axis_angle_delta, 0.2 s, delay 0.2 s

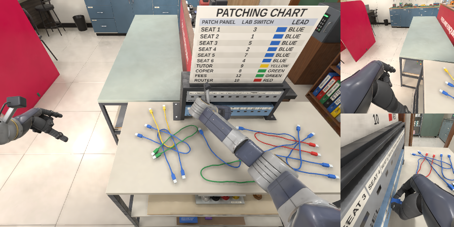R 675 -242 898, 61 -8 -79, -10 -99 2, 0, tips 15 37 123, 16 58 126, 7 46 63, -10 43 56, -22 42 51. L 456 369 1061, 28 -45 -85, -85 -53 0, 72, tips 15 12 123, 15 -106 124, 6 -44 74, -10 -40 66, -21 -39 60. Base. Head 0 47. Camera 110 1 1495, 68 0 -73, 0 -100 0

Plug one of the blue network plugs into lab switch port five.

right position: -0.4 -0.1 -0.1; rotation: 0.01 0.01 1.00 3.2; gripper: 0.0; thumb: 0.7 3.4 -1.8; index: 0.9 -3.9 -2.4; middle: 0.0 0.0 -0.1; ring: 0.0 0.0 0.0; little: 0.0 0.0 0.0
left position: 0.1 0.0 0.0; rotation: 0.94 0.33 -0.05 0.1; thumb: 0.0 0.0 0.0; index: 0.0 0.0 0.0; middle: 0.0 0.0 0.0; ring: 0.0 0.0 0.0; little: 0.0 0.0 0.0
base: 0.0 0.0 0.1
head: -0.2 -0.1
